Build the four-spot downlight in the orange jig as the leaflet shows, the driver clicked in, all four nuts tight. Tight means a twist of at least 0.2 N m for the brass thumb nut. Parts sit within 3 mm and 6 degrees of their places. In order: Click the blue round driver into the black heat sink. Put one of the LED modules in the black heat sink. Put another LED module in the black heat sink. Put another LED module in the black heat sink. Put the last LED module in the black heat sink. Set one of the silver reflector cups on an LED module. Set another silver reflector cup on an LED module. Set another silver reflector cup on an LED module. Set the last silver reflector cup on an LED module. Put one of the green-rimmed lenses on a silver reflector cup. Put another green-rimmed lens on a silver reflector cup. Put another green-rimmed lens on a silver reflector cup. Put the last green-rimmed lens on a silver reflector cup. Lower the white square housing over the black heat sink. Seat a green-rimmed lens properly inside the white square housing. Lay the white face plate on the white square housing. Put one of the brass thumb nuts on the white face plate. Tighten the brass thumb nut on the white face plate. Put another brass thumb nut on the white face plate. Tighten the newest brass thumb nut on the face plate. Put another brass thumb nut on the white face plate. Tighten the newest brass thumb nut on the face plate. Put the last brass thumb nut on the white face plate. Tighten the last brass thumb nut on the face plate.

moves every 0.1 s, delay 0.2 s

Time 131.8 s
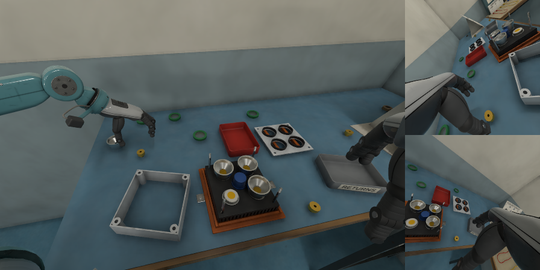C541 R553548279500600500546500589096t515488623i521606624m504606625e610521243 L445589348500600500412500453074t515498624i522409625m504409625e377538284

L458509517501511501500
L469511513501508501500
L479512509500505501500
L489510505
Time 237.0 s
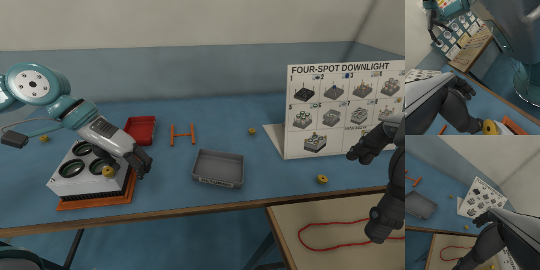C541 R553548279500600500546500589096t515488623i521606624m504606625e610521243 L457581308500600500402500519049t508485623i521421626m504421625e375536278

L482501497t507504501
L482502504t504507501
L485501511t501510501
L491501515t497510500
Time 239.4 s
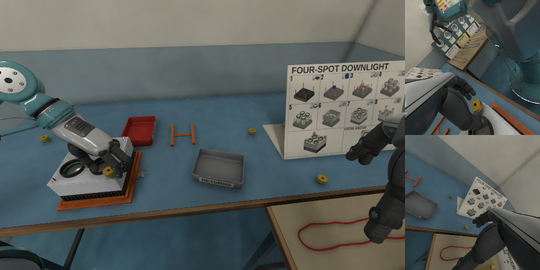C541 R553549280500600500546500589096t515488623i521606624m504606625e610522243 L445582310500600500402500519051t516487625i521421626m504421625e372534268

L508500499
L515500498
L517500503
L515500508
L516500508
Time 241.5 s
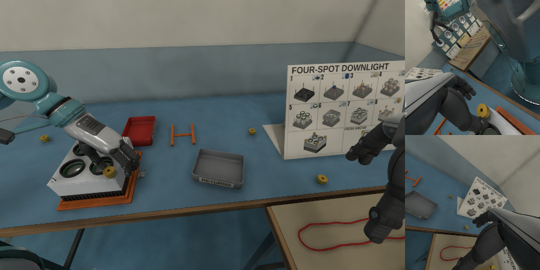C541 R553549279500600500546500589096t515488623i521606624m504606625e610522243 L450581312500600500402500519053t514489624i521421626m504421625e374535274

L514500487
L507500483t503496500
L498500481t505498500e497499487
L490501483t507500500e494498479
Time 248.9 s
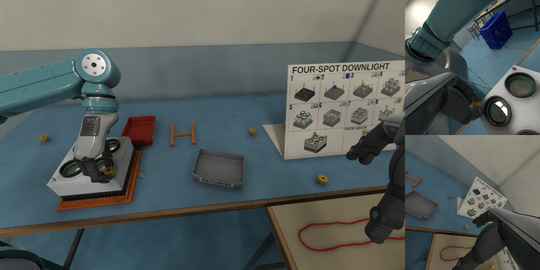C541 R553548279500600500546500589096t515488623i521606624m504606625e610521243 L444582310499600499502501600013t519469624i522442624m504438625e389544302

L504500499500507499500m501508497
L505499499500507500500
L506499499500507500500
L506499499500506499500
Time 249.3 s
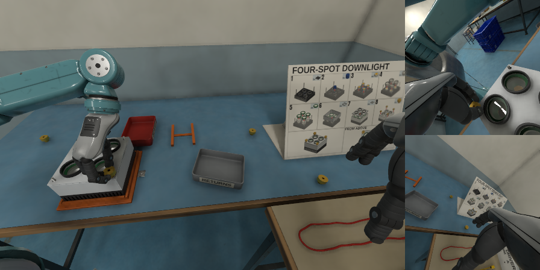C541 R553548279500600500546500589096t515488623i521606624m504606625e611522243 L444582310499600500511500599013t518468624i522443624m504437625e390544304

L506499498500504499500
hold
hold
L501499499500500500500
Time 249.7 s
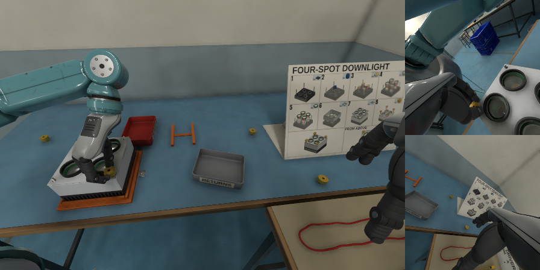C541 R553548279500600500546500589096t515488623i521606624m504606625e611521243 L444582310499600499518501598012t519468623i522443624m504437625e392545305

hold
L503499499i499506498m501509496
hold
L501500500500500500500
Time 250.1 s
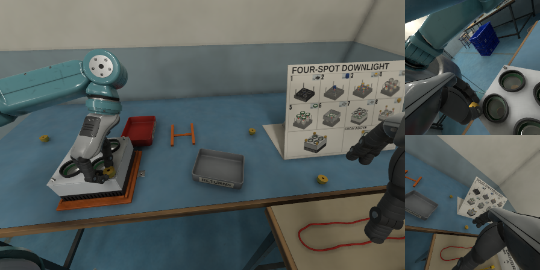C541 R553548279500600500546500589096t515488623i521606624m504606625e610521243 L443582310498600499518501598011t517467623i522445624m504437625e391544305

hold
L502499499
Lt493483493i500500499m500512495
hold
L505499498t496491497i500499500m500506498
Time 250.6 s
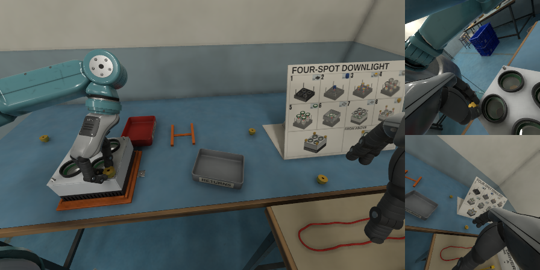C541 R553548279500600500546500589096t515488623i521606624m504606625e610521243 L443582311498600499518501598009t515466623i521447622m505436625e391544304

L508499497501501498500t499500500i500500501m501500500
L509499497t500501500i500500501m500499500
L508499497t498501500i500499500m500498500
Lt497501500i500498500m500498500
Lt497502500i500497500m500497500
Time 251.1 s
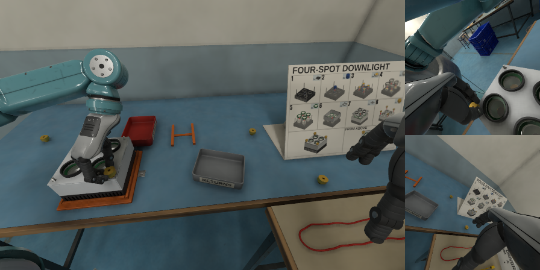C541 R553548279500600500546500589096t515488623i521606624m504606625e611522243 L444582310499600500519500598012t518469624i522447623m505435626e391544305

Lt495509500i500487501m500492500
Lt496512499i499481500m499491499
Lt497513499i498480500
Lt500505500i499491500m499497500
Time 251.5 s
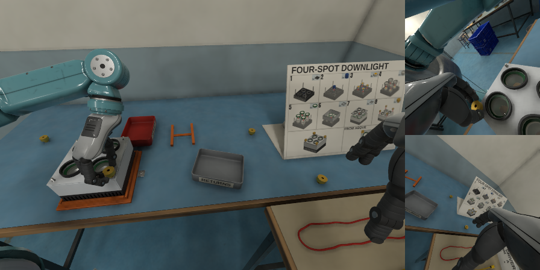C541 R553548279500600500546500589096t515488623i521606624m504606625e610522243 L445581310499600500519500598028t515475624i522436624m505429626e391544305

Lt501500501i500499501
Li500503501
hold
Lt501499500
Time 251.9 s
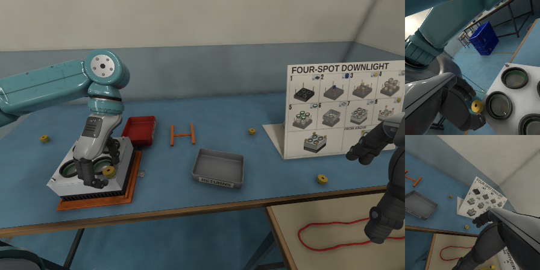C541 R553548279500600500546500589096t515488623i521606624m504606625e610522243 L445581310499600500519500598044t514483624i521423625m504424625e391544305

hold
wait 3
L500500500500495500500
L500500500500488500500
L499500500500483500500
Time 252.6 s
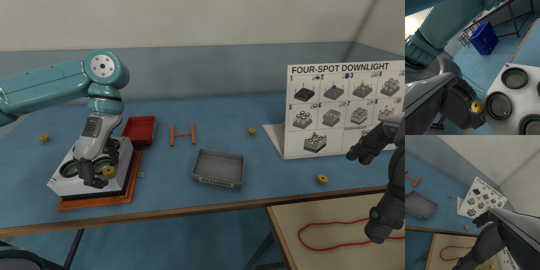C541 R553548279500600500546500589096t515488623i521606624m504606625e610522243 L445581310499600500518500598042t515482624i521425625m504425625e391544305

L499499501500481500500
L499499501500480500500
L500500500500480500500
L500500500500481500500
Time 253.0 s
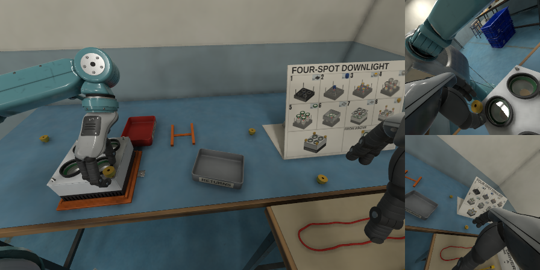C541 R553548279500600500546500589096t515488623i521606624m504606625e610522243 L445581310499600500493500600042t515482624i521425625m504425625e388544302

L500500500500481500500
L500500500500481500500
L500500500500481499500
L500500500500481499500
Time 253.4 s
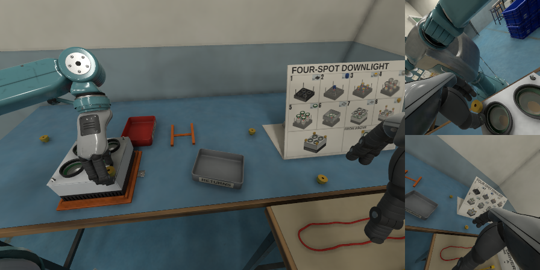C541 R553548279500600500546500589096t515488623i521606624m504606625e610522243 L445581310499600500465500594042t515482624i521425625m504425625e384542296

L500500500500480500500
L500500500500480500500
L500500500500481500500
L500500500500481500500
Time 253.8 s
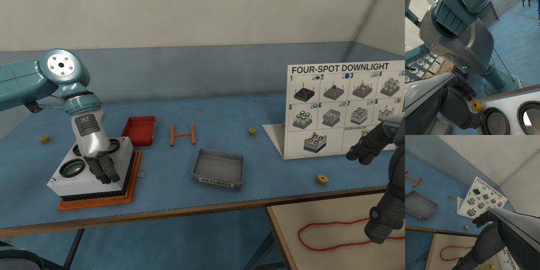C541 R553548279500600500546500589096t515488623i521606624m504606625e610522243 L445581310500600499437500578042t515482624i521425625m504425625e379539288

L500499500500481500500e492497482
L499499500501481500500
L499500501501481500500
L499500501500480500500
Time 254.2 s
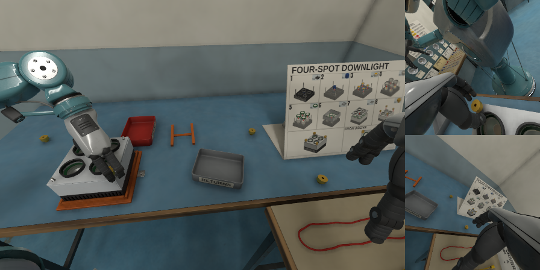C541 R553548279500600500546500589096t515488623i521606624m504606625e610521243 L445581310499600500418500557042t515482624i521425625m504425625e375537280

L500500501500480499500
L500500500500481499500e495498481
L499500500500481500500
L500500500500485500500
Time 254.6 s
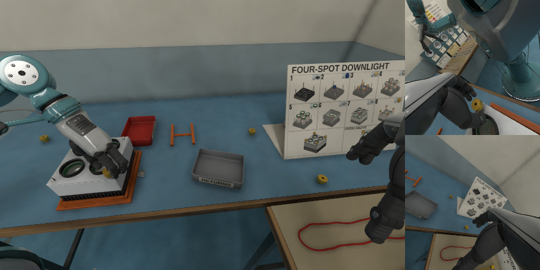C541 R553548279500600500546500589096t515488623i521606624m504606625e610521243 L445581311500600500406500535042t515482624i521425625m504425625e373536274

hold
hold
L500500500500500500500
hold
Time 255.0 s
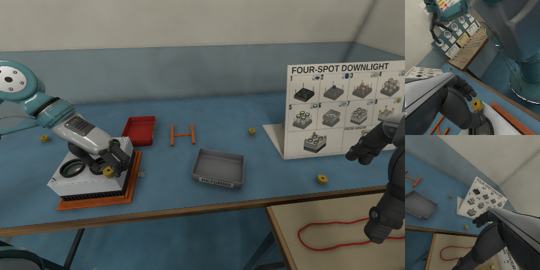C541 R553548279500600500546500589096t515488623i521606624m504606625e610522243 L445581311500600500402500518042t515482624i521425625m504425625e372535268

hold
L501501500t500495500i500505500m500505500
L502502500
Li500505500m500505500
Lt500496500i500505500m500505500
Lt500496500i500505500m500505500
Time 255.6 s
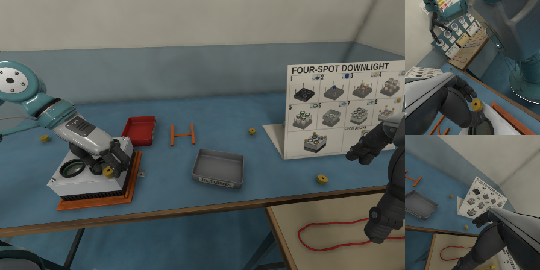C541 R553548279500600500546500589096t515488623i521606624m504606625e610522243 L445582311500600500402500518034t515478624i521429625m504429625e372535268

Lt500496500i500505500m500505500
Lt500496500i500505500m500505500
Lt500496500i500501500m500505500
Lt500495500m500505500
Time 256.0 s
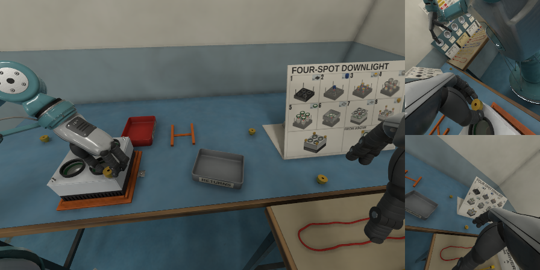C541 R553548279500600500546500589096t515488623i521606624m504606625e610522243 L445582311500600500402500518024t516474624i521434626m504435625e372535268

Lt500495500m500505500
Lt500497499i500504499m500502499
Lt500489497i500510498m500504498
Lt501484494i499513496m501505497
L500500500500501500500t501484495
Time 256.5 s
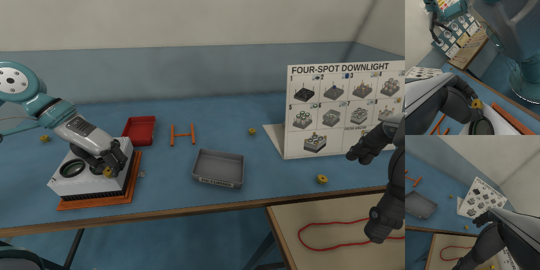C541 R553548279500600500546500589096t515488623i521606624m504606625e610522243 L445582311500600500402500518019t516471625i521435626m504439626e372535268

L500499500500508500500t501484495i499513496m501506498
L500499500500515500500
L500499500500519500500t500483495m500506498
L500500499500520500500t499481494i499514496
L500500499500520500500t498479493i499516495m500506497
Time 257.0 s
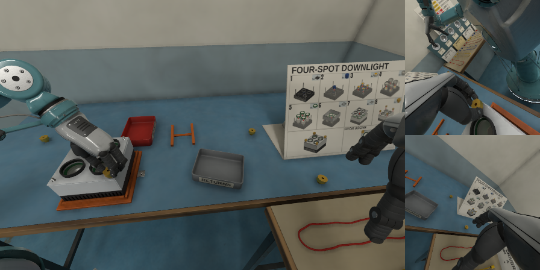C541 R553548279500600500546500589096t515488623i521606624m504606625e610522243 L445582311500600500404500529017t517470624i521436625m504440625e373536271

L500500499500519500500t497477492i499517494m501506497
L500500499500515500500
L500500498500510501500t494478492i499518494
L500500498500508501500
